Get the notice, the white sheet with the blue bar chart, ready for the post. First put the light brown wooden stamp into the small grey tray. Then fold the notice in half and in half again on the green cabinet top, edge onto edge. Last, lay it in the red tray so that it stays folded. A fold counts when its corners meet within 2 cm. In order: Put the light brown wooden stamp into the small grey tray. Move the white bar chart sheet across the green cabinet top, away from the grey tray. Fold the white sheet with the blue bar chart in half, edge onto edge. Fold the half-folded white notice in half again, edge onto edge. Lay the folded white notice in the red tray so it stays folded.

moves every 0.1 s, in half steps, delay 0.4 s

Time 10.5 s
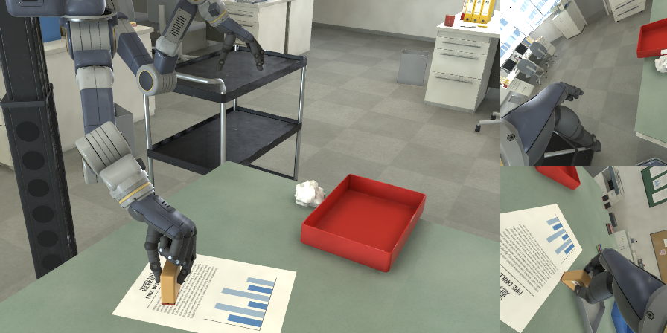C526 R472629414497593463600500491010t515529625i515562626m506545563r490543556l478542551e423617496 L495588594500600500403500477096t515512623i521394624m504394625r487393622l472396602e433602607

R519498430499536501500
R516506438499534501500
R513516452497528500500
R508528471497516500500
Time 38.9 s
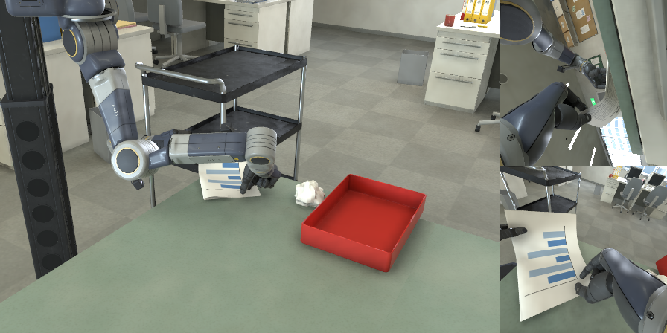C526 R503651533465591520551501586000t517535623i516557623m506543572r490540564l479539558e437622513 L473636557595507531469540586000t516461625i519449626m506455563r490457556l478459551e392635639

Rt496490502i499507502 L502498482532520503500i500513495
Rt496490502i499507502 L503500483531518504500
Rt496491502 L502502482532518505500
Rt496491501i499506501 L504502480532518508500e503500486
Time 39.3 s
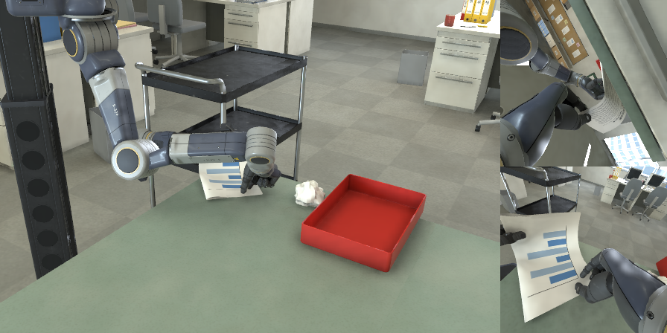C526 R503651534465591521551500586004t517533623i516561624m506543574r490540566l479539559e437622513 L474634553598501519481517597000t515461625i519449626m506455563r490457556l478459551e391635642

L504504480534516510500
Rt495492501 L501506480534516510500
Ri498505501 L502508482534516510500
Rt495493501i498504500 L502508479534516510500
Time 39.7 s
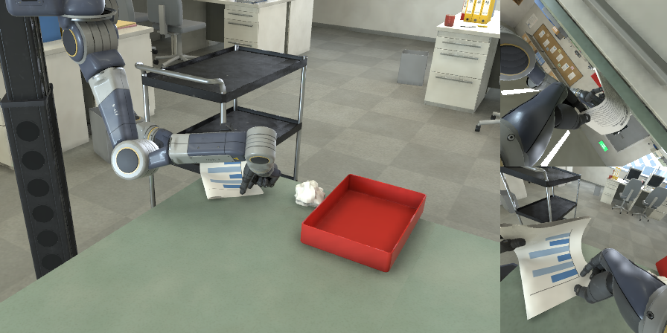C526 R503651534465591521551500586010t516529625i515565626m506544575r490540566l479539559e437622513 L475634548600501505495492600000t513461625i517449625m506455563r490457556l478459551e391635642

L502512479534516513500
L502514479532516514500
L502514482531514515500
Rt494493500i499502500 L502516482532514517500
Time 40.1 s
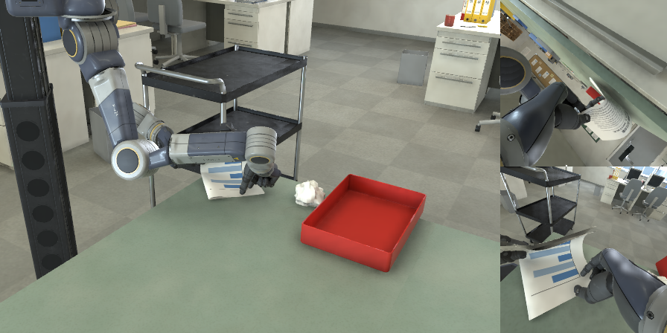C526 R503651534465591521551500586011t516528625i515566626m506544575r490540566l479539559e437622513 L475636543599508494508467594000t513461625i517449625m506455563r490457556l478459551e394635638

Rt494494500i499501500 L503518483532514517500
L505520485530514518500
L506524486529514519500
Ri499500501 L506522489523512516500
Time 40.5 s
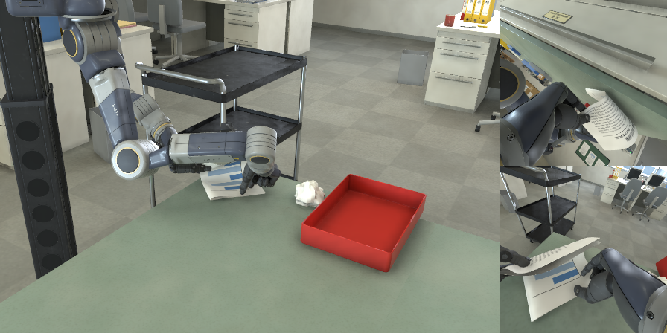C526 R503651534465591521551500586012t516528625i515567625m506544575r490540566l479539559e437622513 L476639538597520487523447582000t513461625i517449625m506455563r490457556l478459551e402632632

L502512496512506510500
Rt494495501 L499502499
Rt494496501i499499500
Rt495497501i500499500
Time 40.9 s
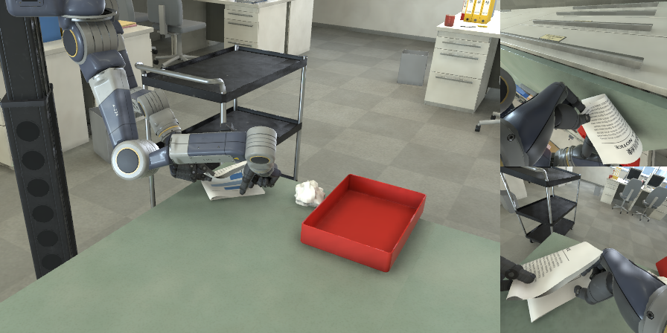C526 R503651534465591521551500586013t516528624i515567625m506544575r490540566l479539559e437623513 L477645534592537483539433564000t513461625i517450625m506455563r490457556l478459551e411627624

Rt495497500i500499499 L499500501
Rt495497500
Rt495497500i500499499
Rt495497500
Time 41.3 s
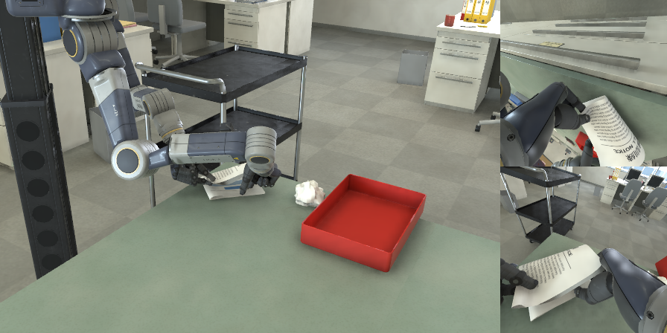C526 R503651534465591521551500586013t515527625i515566626m507544575r490540566l479539559e437623513 L477646533589542483543431559000t512461625i517450625m506455563r490457556l478459551e414625621

hold
Rt495497500
Rt495498500
hold
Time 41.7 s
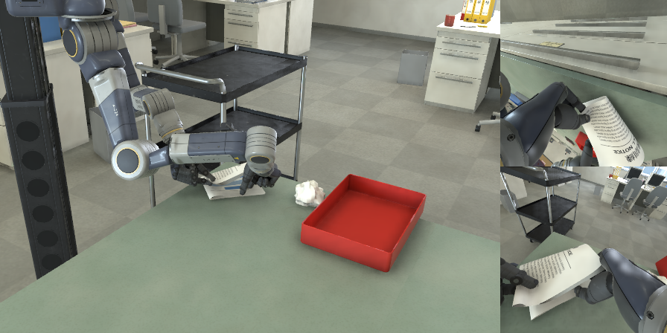C526 R503651534465591520551500586011t515528625i515565625m506544575r490540566l479539559e437622513 L477646533589542483543432559000t512461625i517450625m506455563r490457556l478459551e414625622

hold
hold
hold
hold
hold
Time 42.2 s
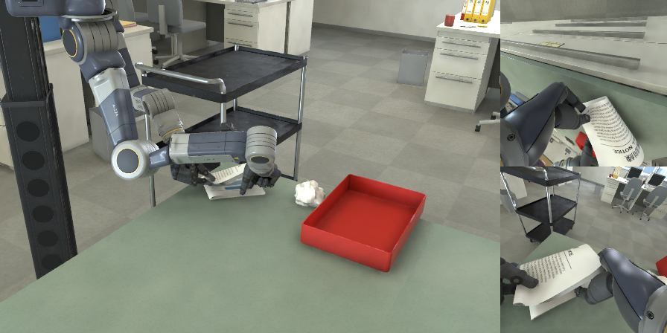C526 R503651534465591520551501586011t515528624i515565625m506544575r490540566l479539559e437622513 L477646533589542483543432559000t513461625i517449625m506455563r490457556l478459551e414625622

Rt495499501
hold
hold
hold
Rt495499500
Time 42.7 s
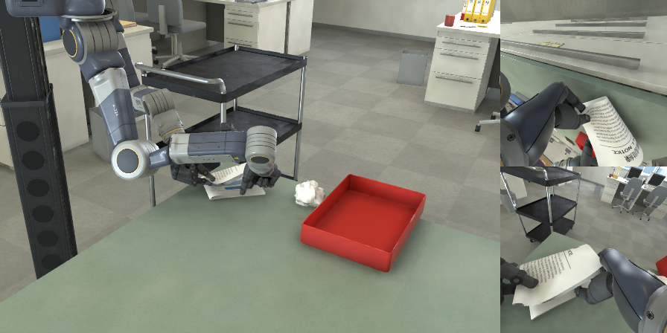C526 R503651534465591520551501586011t515528624i515565625m506544575r490540566l479539559e437622513 L477646533589542483543432559000t513461625i517450625m506455563r490457556l478459551e414625622

hold
Lt503483495i502513495
hold
Rt495499499
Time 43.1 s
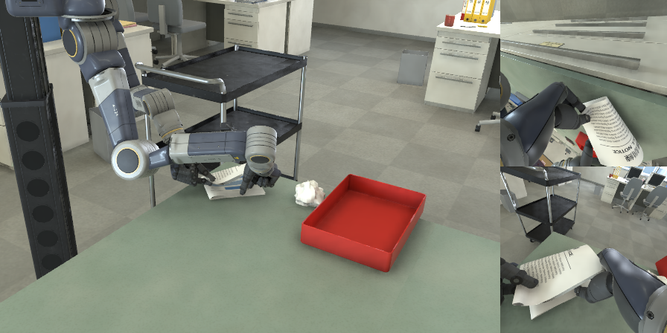C526 R503651534465591520551501586011t515529625i515565625m506544575r490540566l479539559e438622513 L477646533589542483543432559000t513461625i517450625m506455563r490457556l478459551e414625622

hold
hold
hold
hold
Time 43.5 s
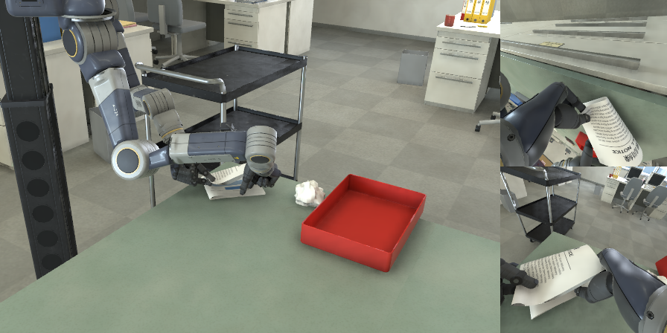C526 R503651534465591520551501586011t515529625i515565625m506544575r490540566l479539559e438622513 L477646533589542483543432559000t513460626i517449625m506455563r490457556l478459551e414625622

hold
hold
Rt495500500i500500501
hold
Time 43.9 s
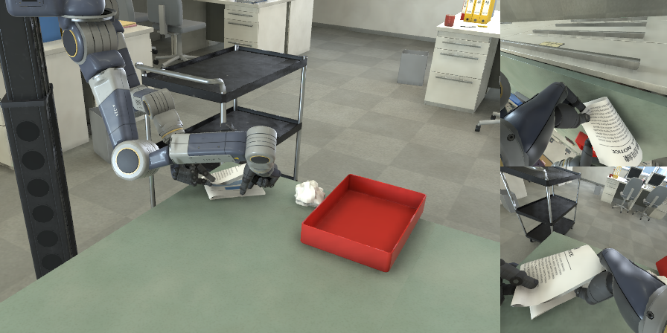C526 R503651534465591520551501586011t515528624i515565625m506544575r490540566l479539559e437622513 L477646533589542483543432559000t513460626i517449626m506455563r490457556l478459551e414625622

hold
Ri500501500
hold
Rt495501500
hold
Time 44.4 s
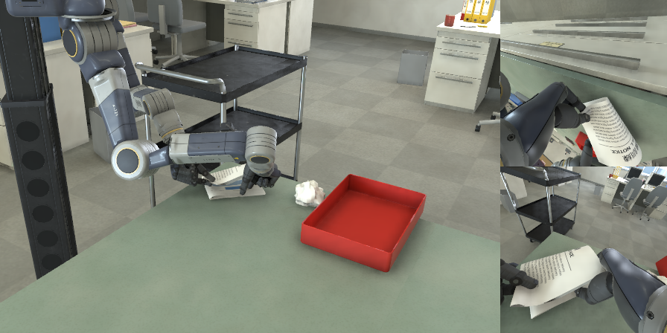C526 R503651534465591520551500586011t515528624i515564626m506544575r490540566l479539559e437622513 L477646533589542483543432559000t513460626i517449626m506455563r490457556l478459551e414625622

Ri500501500
hold
hold
hold
hold
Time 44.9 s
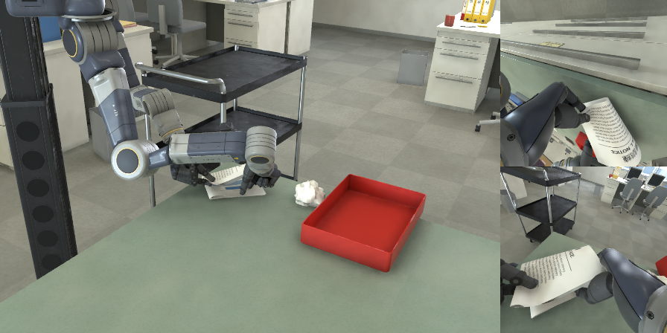C526 R503651534465591520551500586011t515529624i515564625m506544575r490540566l479539559e437622513 L477646533589542483543432559000t513460626i517449626m506455563r490457556l478459551e414625622

hold
hold
hold
hold
